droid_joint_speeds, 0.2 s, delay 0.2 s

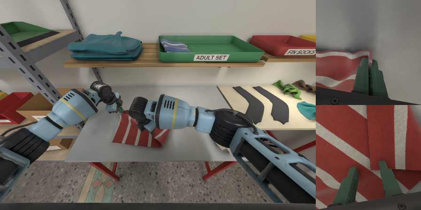R joints 98 0 -87 77 61 -94 -63, 504 47 792, 14 -12 -98, -65 -76 0, 35. L joints 86 33 -58 74 63 -79 -58, 640 232 793, 21 -17 -96, 98 1 21, 3. Torso joints 395. Base. Head 0 46. Camera 199 0 1300, 70 0 -72, 0 -100 0

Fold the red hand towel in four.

[-0.01, -0.01, 0.00, 0.00, 0.00, 0.00, 0.00, 0.68, 0.00, 0.00, 0.00, 0.00, 0.00, 0.00, 0.00, 0.98, 0.000, 0.000, 0.000, 0.00, 0.00, 0.00]
